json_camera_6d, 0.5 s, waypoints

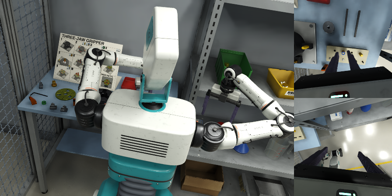R 349 95 1297, -12 81 58, 87 36 -32, 128. L -17 32 1506, -12 81 58, 98 2 18, 35. Base. Camera 969, 12 -81 -58
{"right": {"position": [0.349, 0.095, 1.297], "rotation": [0.470, -0.466, 0.750, 0.874, 0.362, -0.324], "gripper": 0.128}, "left": {"position": [-0.017, 0.032, 1.506], "rotation": [-0.132, -0.593, 0.795, 0.983, 0.023, 0.180], "gripper": 0.035}, "base": [0.000, 0.000, 0.000]}

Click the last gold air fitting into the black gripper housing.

{"right": {"position": [0.349, 0.095, 1.297], "rotation": [0.470, -0.465, 0.750, 0.874, 0.362, -0.324], "gripper": 0.128}, "left": {"position": [-0.019, 0.058, 1.520], "rotation": [-0.134, -0.593, 0.794, 0.983, 0.020, 0.182], "gripper": 0.035}, "base": [0.000, 0.000, 0.000]}
